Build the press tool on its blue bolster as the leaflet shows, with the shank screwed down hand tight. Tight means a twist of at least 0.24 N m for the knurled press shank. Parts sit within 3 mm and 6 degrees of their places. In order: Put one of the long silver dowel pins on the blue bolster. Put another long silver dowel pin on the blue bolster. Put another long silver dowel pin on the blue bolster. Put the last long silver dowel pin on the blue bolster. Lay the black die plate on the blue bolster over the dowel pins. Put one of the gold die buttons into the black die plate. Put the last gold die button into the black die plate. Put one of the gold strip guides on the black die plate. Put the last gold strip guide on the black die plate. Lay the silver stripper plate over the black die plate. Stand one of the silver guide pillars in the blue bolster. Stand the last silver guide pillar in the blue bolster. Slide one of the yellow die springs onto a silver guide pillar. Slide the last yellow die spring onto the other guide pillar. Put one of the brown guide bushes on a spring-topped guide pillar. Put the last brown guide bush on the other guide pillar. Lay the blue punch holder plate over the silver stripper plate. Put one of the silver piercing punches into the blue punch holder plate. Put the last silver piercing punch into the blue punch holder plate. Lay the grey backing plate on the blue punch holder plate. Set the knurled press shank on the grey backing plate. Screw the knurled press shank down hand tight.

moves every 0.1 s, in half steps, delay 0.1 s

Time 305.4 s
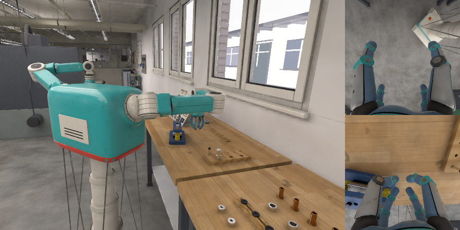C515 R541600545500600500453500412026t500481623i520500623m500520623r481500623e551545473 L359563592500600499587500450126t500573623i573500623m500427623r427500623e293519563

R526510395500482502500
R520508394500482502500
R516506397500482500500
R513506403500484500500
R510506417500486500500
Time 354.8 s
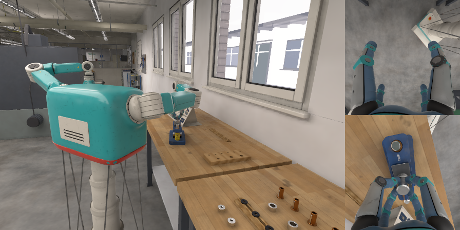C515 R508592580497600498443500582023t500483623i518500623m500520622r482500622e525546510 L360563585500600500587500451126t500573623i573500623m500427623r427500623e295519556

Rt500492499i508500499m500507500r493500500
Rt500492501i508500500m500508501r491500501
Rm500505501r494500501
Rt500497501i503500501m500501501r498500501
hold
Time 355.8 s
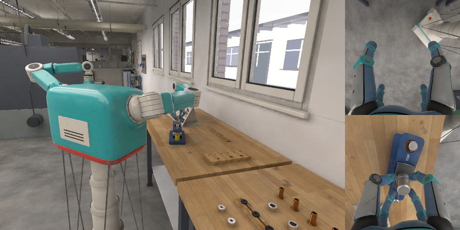C515 R508593580497600497405498532038t500475623i526500623m500526623r475500623e525545511 L360563585500600500587500451126t500573623i573500623m500427623r427500623e295519556

R498498500503392505500
R500498498504392503500
R498496498504392503500
R498496498504392503500
R500496500504392503500
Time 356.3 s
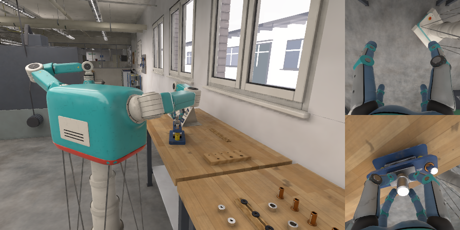C515 R508593580497600498430497429038t500475623i526500623m500526623r475500623e525545510 L360563585500600500587500451126t500573623i573500623m500427623r427500623e295519556

R500496500504392503500
R498498498501392504500
R498498498501392504500
R500496498504392503500
R500496498504392503500
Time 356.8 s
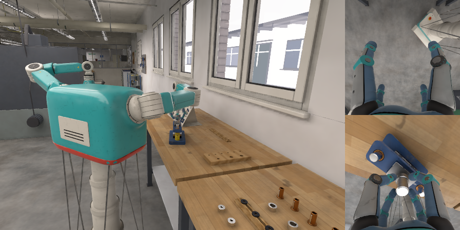C515 R508593580497600498514498401038t500475623i526500623m500526623r475500623e525544510 L360563585500600500587500451126t500573623i573500623m500427623r427500623e295519556

R500496498504390503500
R498498500503392505500
R498498500501392504500
R500498498502392502500
R500496498504390503500
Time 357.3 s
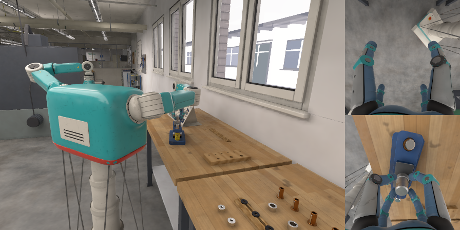C515 R508593580498600497595502470038t500475623i526500623m500526623r475500623e525544511 L360563585500600500587500451126t500573623i573500623m500427623r427500623e295519556

R500496498503392505500
R498498498503392505500
R498498498504392503500
R500498498504392503500
R500496500502392502500
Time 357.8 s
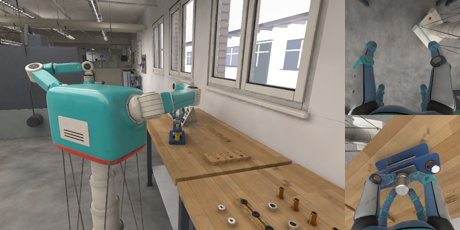C515 R508593580497600498582503558038t500475623i526500623m500526623r475500623e525543510 L360563585500600500587500451126t500573623i573500623m500427623r427500623e295519556

R500496500501390504500
R498498500501390504500
R498498498504392503500
R498498498504418503500
R500498498502460502500
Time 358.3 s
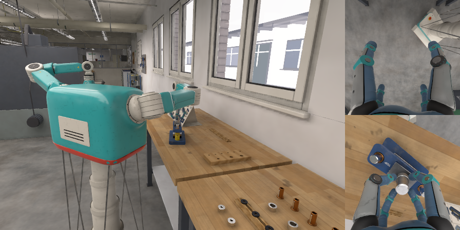C515 R508593580497600498500502600038t500475623i526500623m500526623r475500623e525543510 L360563585500600500587500451126t500573623i573500623m500427623r427500623e295519556

R500496498500490500500
hold
Rt500505500i494500500m500495500r504500500
hold
Rt500505500i494500500m500495500r505500500
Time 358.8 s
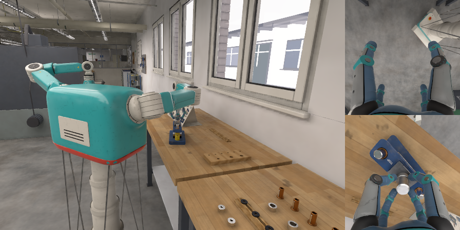C515 R508593580497600498496502600030t500479623i522500624m500522623r478500623e525543510 L360563585500600500587500451126t500573623i573500623m500427623r427500623e295519556

Rt500505500i494500500m500495500r505500500
Rt500505500i494500500m500495500r505500500
Rt500505500i496500499m500495500r505500500
Rt500500499i499500499m500495500r505500500
Rm500499500r505500500
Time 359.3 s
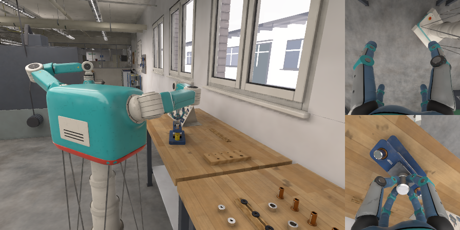C515 R508593580497600498496502600022t500482623i519500624m500518624r483500624e525543510 L360563585500600500587500451126t500573623i573500623m500427623r427500623e295519556

Rt500509496i487500495m500489495r509500496
Rt500522489i469500482m500472482r526500483
Rt500528483i462500472m500465472r533500473
Rt500526483
R500498500500524500500m500466474r532500475
R500496500498568498500
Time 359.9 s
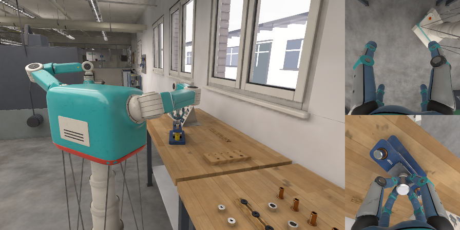C515 R508593580497600498503502600018t500484623i517500623m500516623r486500622e525543510 L360563585500600500587500451126t500573623i573500623m500427623r427500623e295519556

R500496500499598496500t500527482i462500470m500465472r533500473e497510504
R500496500499608496500t500529479i460500465m500462467r536500468
R500496500498608498500t500532475i457500459m500459461r539500462
R500496500496610497500t500533473i456500457m500458458r540500459
R500496502497610495500m500458459
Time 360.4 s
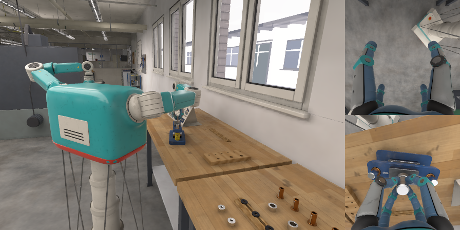C515 R508593580497600498578504563017t500484623i517500623m500515622r486500622e525545510 L360563585500600500587500451126t500573623i573500623m500427623r427500623e295518556

R500496502497608495500i457500458
R500496500499608496500
R502496502499610496500
R502496502497608495500
R502496500497610495500
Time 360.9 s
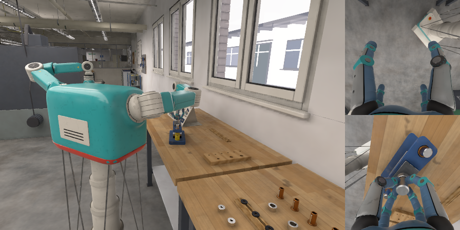C515 R508593580497600498594502466017t500485622i516500623m500516622r485500622e525545510 L360563585500600500587500451126t500573623i573500623m500427623r427500623e295518556

R502496500497610495500
R502496500496608497500
R502496500496608497500
R502496500497610495500
R502496500497610495500
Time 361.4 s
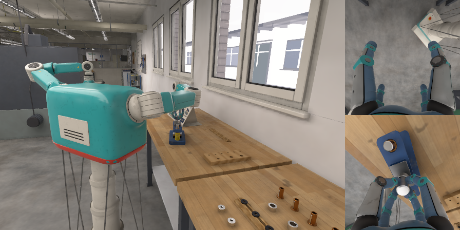C515 R508593580497600498520499402017t500485622i516500623m500516623r486500622e525545510 L360563585500600500587500451126t500573623i573500623m500427623r427500623e295518556

R500496500496608497500
R500496498496610497500t500532475m501458458
R500496498496610497500
R500496498496608497500t500530477i459500462m501459461r539500462
R500496498496608497500t500525483i463500472m501464471r534500472
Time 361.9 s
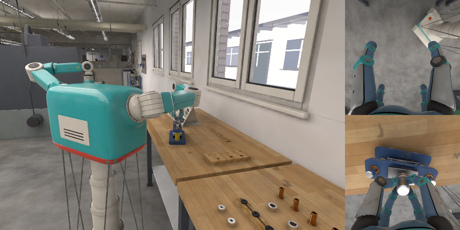C515 R508593580497600498420497440017t500485622i516500623m500516623r486500622e525545510 L360563585500600500587500451126t500573623i573500623m500427623r427500623e295518556

R500496498496608497500t500524485i465500475m501466474r532500475
R500496498496608497500i465500474m501466473r532500474
R500498498496610497500m501466473
R500498498496610497500
R498498498498608498500
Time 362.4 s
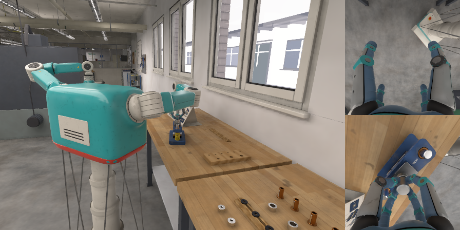C515 R508593580498600498407499537018t500485622i517500623m500516623r486500622e524545511 L360563585500600500587500451126t500573623i573500623m500427623r427500623e295518556

R498496498498608498500t500527481i461500468m501463468r535500469
R500496498498584498500t500527482i462500469m501463470r535500471
R500496498498542500500t500524484i465500473m501466473r532500474
Rm501466473
Rm501466473
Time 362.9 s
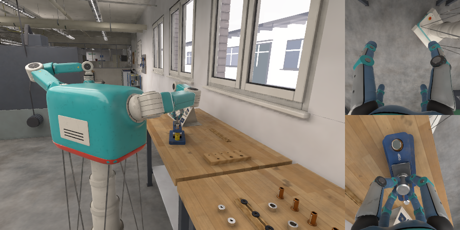C515 R508593580497600497443500582018t500485622i517500623m500516623r486500622e524545511 L360563585500600500587500451126t500573623i573500623m500427623r427500623e295518556

Rm501466474
Rt500513493i480500489m501480489r518500489
Rt500500501i499500500m500499500r501500500
Rt500499500i501500500m500501500r499500500
Rt500498500i502500500m500502500r498500500
Rt500497499i503500499m500503499r497500499
Rt500492499i507500499m500507499r492500499
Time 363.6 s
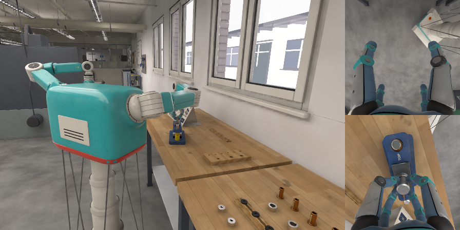C515 R508593580497600498443500582023t500482623i520500624m500519624r483500623e524545511 L360563585500600500587500451126t500573623i573500623m500427623r427500623e295518556

Rt500493500m500507499r492500500
Rm500505500
Ri502500500
hold
R498498498502476500500
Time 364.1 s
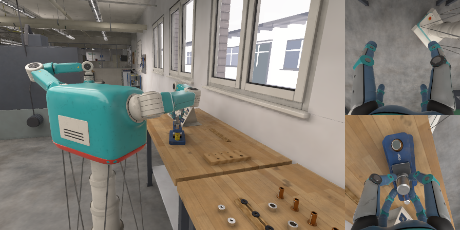C515 R508593580497600497443500582037t500475623i526500623m500525623r475500622e525545510 L360563585500600500587500451126t500573623i573500623m500427623r427500623e295518556

R498498498502432502500
R498498500502402502500
R498496500504394503500
R498496498503392505500
R500496498503392505500e500508502
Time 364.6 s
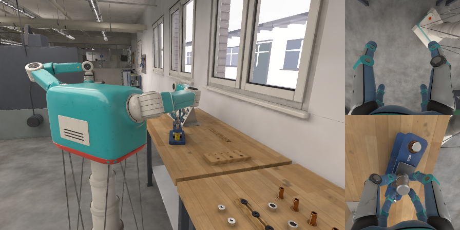C515 R508593580497600498401497513037t500475623i526500623m500525623r475500622e525545510 L360563585500600500587500451126t500573623i573500623m500427623r427500623e295518556

R500498500504392503500
R500500498504392503500
R498496498504392503500
R498496498502392502500
R500496500502392502500
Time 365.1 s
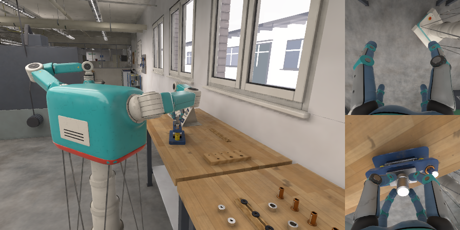C515 R508593580497600498437496422037t500475623i526500623m500525623r475500622e525545510 L360563585500600500587500451126t500573623i573500623m500427623r427500623e295518556

R500498500503392505500
R498498498503394505500
R500496498504392503500
R500496498504392503500
R498496498504390503500
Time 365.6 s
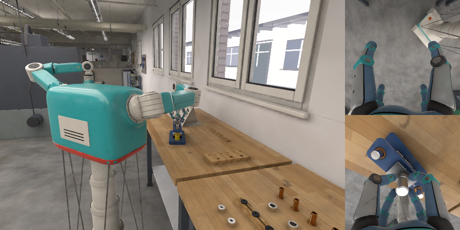C515 R508593580497600498523499403037t500475623i526500623m500525623r475500622e525544510 L360563585500600500587500451126t500573623i573500623m500427623r427500623e295518556

R498498498503390505500
R500498498501392504500
R500498500502392502500
R498496500504392503500
R498496498503392505500
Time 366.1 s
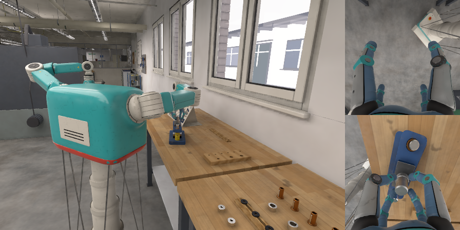C515 R508593580497600498598502480037t500475623i526500623m500525623r475500622e525544510 L360563585500600500587500451126t500573623i573500623m500427623r427500623e295518556

R500496498503394505500
R500496498504392503500
R500498500504392503500
R500498500504392503500
R500496498502392502500
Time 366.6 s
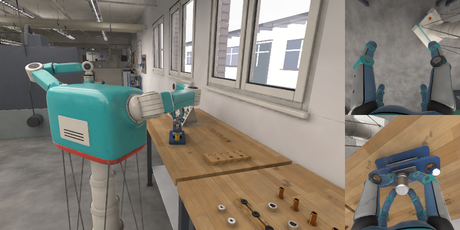C515 R508593580497600498576503565037t500475623i526500623m500525623r475500622e525544510 L360563585500600500587500451126t500573623i573500623m500427623r427500623e295518556

R500496498502392502500
R498498498501390504500
R498498498502416502500
R498498500502460502500
hold
